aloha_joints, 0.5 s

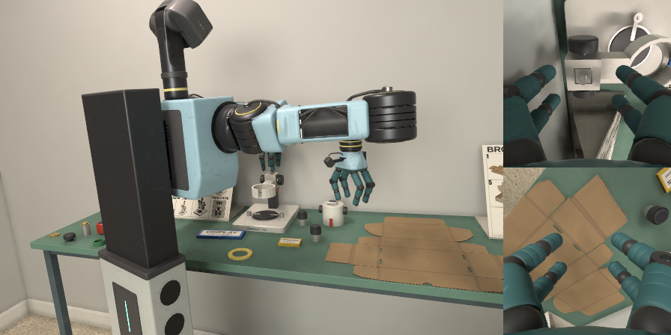R joints 114 82 -117 126 91 -85 -27, 375 -318 960, 1 0 -100, 34 94 0, 50, tips 19 -33 131, 19 33 131, -19 33 131, -19 -32 131. L joints 98 19 -103 64 102 -85 63, 572 112 978, -2 0 -100, -94 -34 1, 62, tips 19 38 131, 19 -40 131, -19 -40 131, -19 38 131. Torso joints 702. Base. Camera -527 -737 1262, 74 64 -20, 64 -76 -7
[1.718, 0.340, -1.797, 1.123, 1.782, -1.487, 1.099, 0.55, 0.019, 0.038, 0.131, 0.019, -0.040, 0.131, -0.019, -0.040, 0.131, -0.019, 0.038, 0.131, 1.992, 1.430, -2.042, 2.201, 1.582, -1.490, -0.470, 0.44, 0.019, -0.033, 0.131, 0.019, 0.033, 0.131, -0.019, 0.033, 0.131, -0.019, -0.032, 0.131, 0.702, 0.000, 0.000, 0.000]

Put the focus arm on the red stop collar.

[1.767, 0.452, -1.823, 1.357, 1.791, -1.463, 1.212, 0.57, 0.019, 0.038, 0.131, 0.019, -0.042, 0.131, -0.019, -0.041, 0.130, -0.019, 0.038, 0.131, 2.025, 1.438, -2.010, 2.208, 1.619, -1.541, -0.471, 0.44, 0.019, -0.033, 0.131, 0.019, 0.033, 0.131, -0.019, 0.033, 0.131, -0.019, -0.033, 0.131, 0.702, 0.000, 0.000, 0.000]
